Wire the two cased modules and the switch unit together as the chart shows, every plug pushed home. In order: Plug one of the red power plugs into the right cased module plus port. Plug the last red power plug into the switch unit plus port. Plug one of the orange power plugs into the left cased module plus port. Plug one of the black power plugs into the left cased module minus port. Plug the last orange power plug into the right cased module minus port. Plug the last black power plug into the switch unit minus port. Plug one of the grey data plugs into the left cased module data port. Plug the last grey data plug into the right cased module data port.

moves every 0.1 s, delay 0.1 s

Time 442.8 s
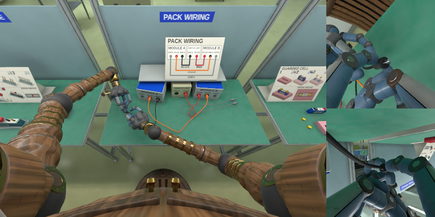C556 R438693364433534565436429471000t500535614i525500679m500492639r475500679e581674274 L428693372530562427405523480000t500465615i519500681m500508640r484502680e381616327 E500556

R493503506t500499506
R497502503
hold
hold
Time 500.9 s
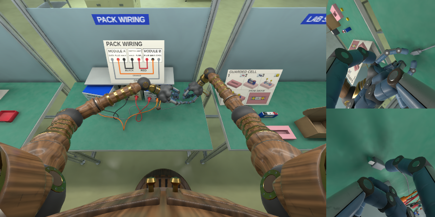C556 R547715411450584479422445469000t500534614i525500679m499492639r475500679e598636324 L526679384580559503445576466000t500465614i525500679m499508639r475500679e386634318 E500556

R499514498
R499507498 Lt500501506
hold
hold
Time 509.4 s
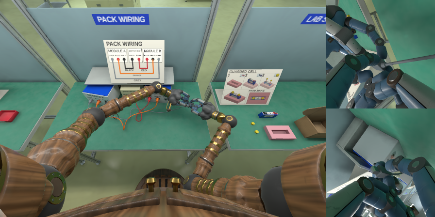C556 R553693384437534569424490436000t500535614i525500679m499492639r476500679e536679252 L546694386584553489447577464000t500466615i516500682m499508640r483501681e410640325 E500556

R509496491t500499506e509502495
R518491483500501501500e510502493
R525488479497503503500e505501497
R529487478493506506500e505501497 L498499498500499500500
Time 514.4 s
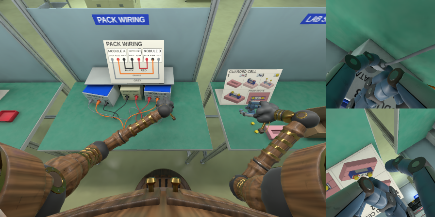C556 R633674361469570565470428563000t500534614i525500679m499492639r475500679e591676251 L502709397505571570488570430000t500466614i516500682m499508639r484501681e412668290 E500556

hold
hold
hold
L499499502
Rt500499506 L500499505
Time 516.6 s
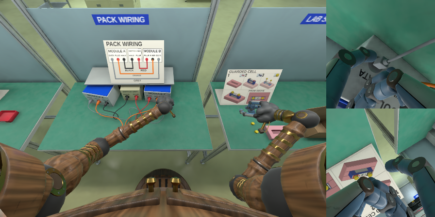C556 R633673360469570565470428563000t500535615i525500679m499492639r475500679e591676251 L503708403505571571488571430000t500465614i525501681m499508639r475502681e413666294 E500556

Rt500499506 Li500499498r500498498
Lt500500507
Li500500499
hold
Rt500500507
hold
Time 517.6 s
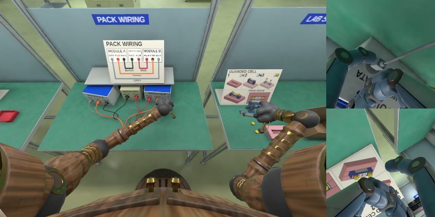C556 R633673360469570565470428563000t500535615i525500679m499492640r475500679e591676251 L502710399506570571493572430000t500465614i525500679m499508639r475500679e413669288 E500556

Lt500500507
hold
hold
Rt500500507 L499500499
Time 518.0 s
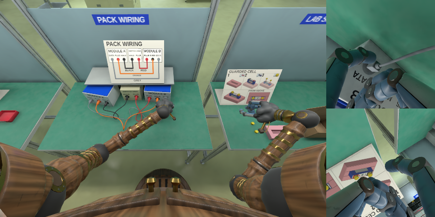C556 R633673361469570565470428563000t500534614i525500679m499492639r475500679e591676251 L502710398506569572494572431000t500465614i525500679m499508639r475500679e413670287 E500556

hold
Lt500501506
L499499498
hold
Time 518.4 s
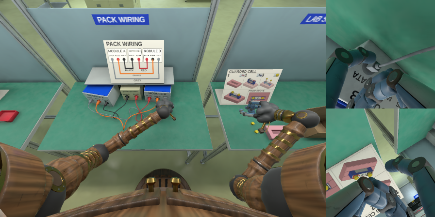C556 R633673361469570565470428563000t500535614i525500679m499492639r475500679e591676251 L502710398506569572494572431000t500465615i525500679m499508640r475500679e413670287 E500556

Rt500499506
Lt500500507
hold
Li492500500r508500500
Rt500500507
Li492500500r508500500
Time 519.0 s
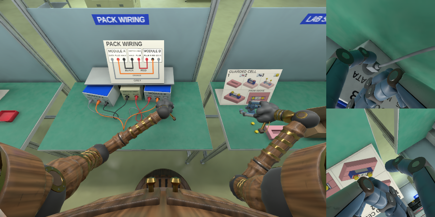C556 R633673361469570565470428563000t500535614i525500679m499492639r475500679e591676251 L502710398506569572494572431000t500465615i520500679m499508639r480500679e413670287 E500556

Lt500501506i492500499r508500499
Li492500499r508500499
Li491500498r509500498
Rt500499506
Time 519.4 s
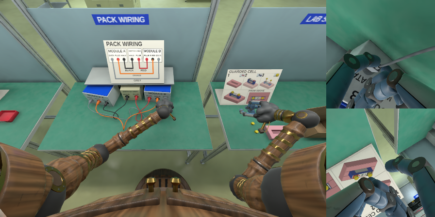C556 R633673361469570565470428563000t500535615i525500679m499492640r475500679e591676251 L502710398506569572494572431000t500465614i513500679m499508639r488500679e413670287 E500556

Lt500500507i491499497r508499497
Li488499495r512499495
Li487499494r513498493
Rt500500507 Li484499491r515498491
Li484498490r517498490
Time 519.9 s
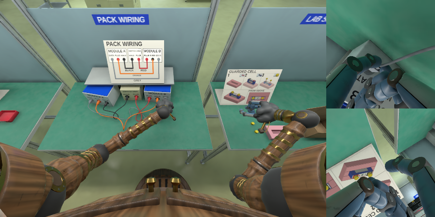C556 R633673361469570565470428563000t500534614i525500679m499492639r475500679e591676251 L502710397506569572494572431000t500465614i511500680m499508639r489500680e413670287 E500556

Lt500501506
L498498501
L498497504
Rt500499506 L498496506
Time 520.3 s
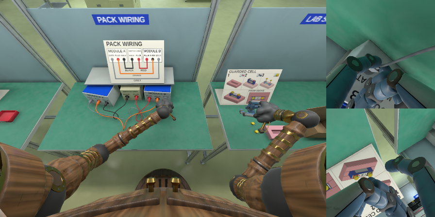C556 R633673361469570565470428563000t500535615i525500679m499492640r475500679e591676251 L502710398506570572494572431000t500465614i511501679m499508639r489501680e413670288 E500556

L498497507
L498498507
L498498507
Rt500500507 L498499508
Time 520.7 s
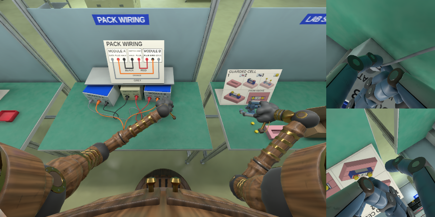C556 R633673361469570565470428563000t500535614i525500679m499492639r475500679e591676252 L502709400506570571494572430000t500465614i511504679m499508639r489504679e413669289 E500556

L498499509
hold
Li495494497r504494497
L498499505501500500500i492490495r507490495
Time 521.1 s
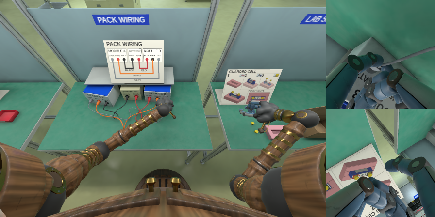C556 R633673361469570565470428563000t500535614i525500679m499492639r475500679e591676252 L502709401506570571494571430000t500466615i511505679m499508640r489504679e414669290 E500556

Rt500499506 Li489488493r509488494
Lt500500507i485488491r513488492
L498499502i485488491r515488491
L498499499i486488492r515488492
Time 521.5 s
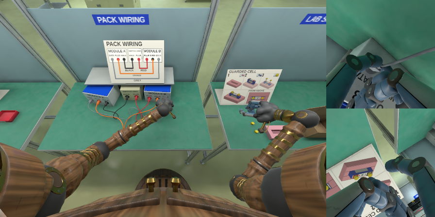C556 R633673361469570565470428563000t500535614i525500679m499492639r475500679e591676252 L502710401506570571494571430000t500465614i511502679m499508639r489502679e414669290 E500556

Rt500500507 L498498497
L498498497e498499500
L499498500
L500497505
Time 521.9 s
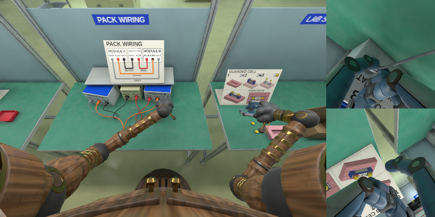C556 R633674361469570565470428563000t500535614i525500679m499492639r475500679e591676251 L502710399506570571494572430000t500465615i512495679m499508640r489495679e413669288 E500556

L500497506
Rt500499506
L499498505
hold
hold
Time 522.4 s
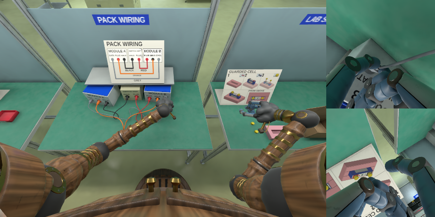C556 R633674361469570565470428563000t500535614i525500679m499492639r475500679e591676252 L503710400506570571494571430000t500465614i511497679m499508639r489497679e414669290 E500556

Rt500500507 Li508500501r492500501
hold
Lt500501506i508499501r492499501
Li508498500r492497500
Li508497500r492496500
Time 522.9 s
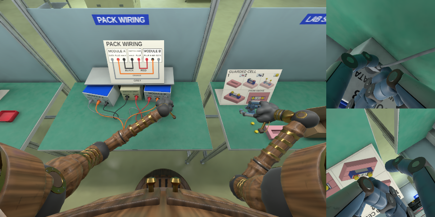C556 R633674361469570565470428563000t500535614i525500679m499492639r475500679e591676251 L502710401506570572494572431000t500465615i518498679m499508640r482498680e413668290 E500556

Rt500499506 Li508500500r492500500
Lt500500507i504502500r496503500
Li501504500r499504500
Lr501503500
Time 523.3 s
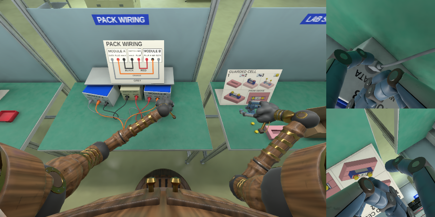C556 R633673361469570565470428563000t500535614i525500679m499492639r475500679e591676251 L502709400506569572494572431000t500465614i526497679m499508639r475496679e413668290 E500556

Rt500500507 Li499502500
Lr500501500
Lt500501506
L498497498
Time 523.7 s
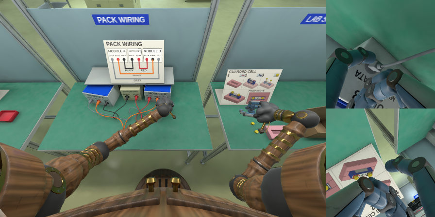C556 R633674361469570565470428563000t500535614i525500679m499492639r475500679e591676251 L502710400506569572494572431000t500465615i525500679m499508640r475499679e413668290 E500556

L496488492
Rt500499506 L493477485500501500500
L485469479500503500500t500500507e482500491
L477465476500505500500e472497489
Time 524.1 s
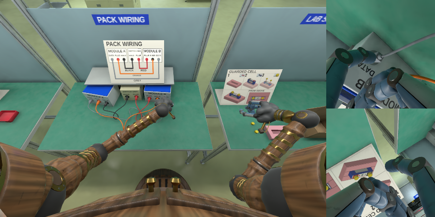C556 R633674360469569565470428563000t500535615i525500679m499492640r475500679e591676251 L499701395508569572493572431000t500465614i525500679m499508639r475500679e409669286 E500556

L470467475500506500500e464493487
Rt500500507 L466470476499506500500
L462472476499507501500
L459474476499508501500t500501506
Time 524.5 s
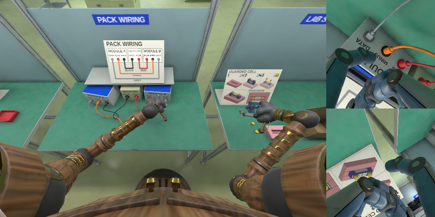C556 R633673361469569565470428563000t500535614i525500679m499492639r475500679e591676251 L488688386514569571487572432000t500465615i525500679m499508640r475500679e396667281 E500556

L456475476499508500500e445474483
L455476476499508500500e444469481
Rt500499506 L454478477499508500500e446466477
L454480478499507500500t500500507e448463473
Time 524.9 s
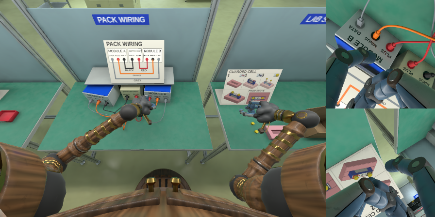C556 R633673361469569565470428563000t500535615i525500679m499492640r475500679e591676251 L469677375522569569479573435000t500465614i525500679m499508639r475500679e373656272 E500556

L458483480499507500500e454462473
L463485483499507500500
Rt500500507 L468488486499505500500
L474490488499503500500
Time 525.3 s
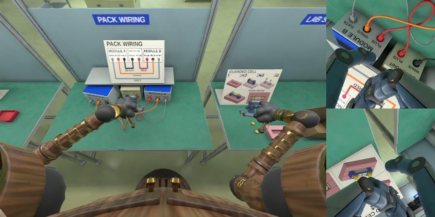C556 R633673361469569565470428563000t500535614i525500679m499492639r475500679e592676252 L452670367529569566472572437000t500465615i525500679m499508639r475500679e353640259 E500556

L485494492500502500500t500501506
L495498497
hold
Rt500499506
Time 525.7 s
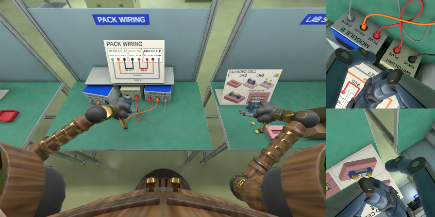C556 R633673361469570565470428563000t500535615i525500679m499492640r475500679e592676252 L447668365530569566471572437000t500465615i525500679m499508640r475500679e346633253 E500556

Lt500500507
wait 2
Rt500500507 L500499499
hold
Lt500501506
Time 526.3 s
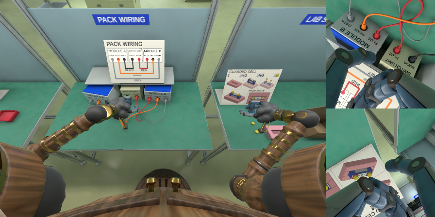C556 R633673361469570565470428563000t500535614i525500679m499492639r475500679e592676252 L447668365530569565471572437000t500465615i525500679m499508640r475500679e346633253 E500556

hold
hold
Rt500499506 L500499499
Lt500500507
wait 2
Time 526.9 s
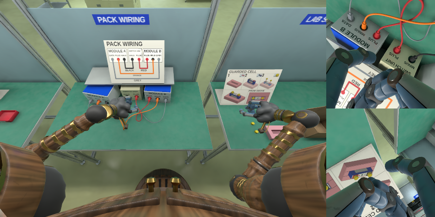C556 R633673361469570565470428563000t500535614i525500679m499492639r475500679e592676252 L447668365530569565471572437000t500465614i525500679m499508639r475500679e346633253 E500556

Rt500500507
hold
Lt500501506
hold
hold
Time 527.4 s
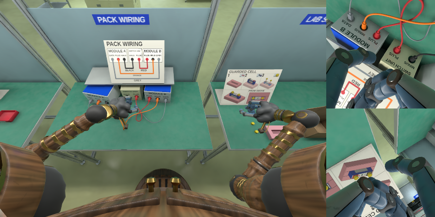C556 R633673361469570565470428563000t500535615i525500679m499492639r475500679e592676252 L447668365530569565471572437000t500465615i525500679m499508640r475500679e346633253 E500556

Rt500499506
Lt500500507
hold
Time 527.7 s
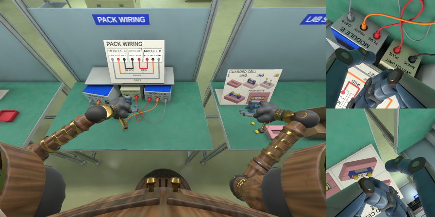C556 R633673361469570565470428563000t500535615i525500679m499492640r475500679e592676252 L447668365530569565471572437000t500465614i525500679m499508639r475500679e346633253 E500556

hold
Rt500500507
hold
Lt500501506
hold
hold
Rt500499506
Lt500500507
hold
hold
Rt500500507
hold
Lt500501506
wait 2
Rt500499506
Lt500500507
done
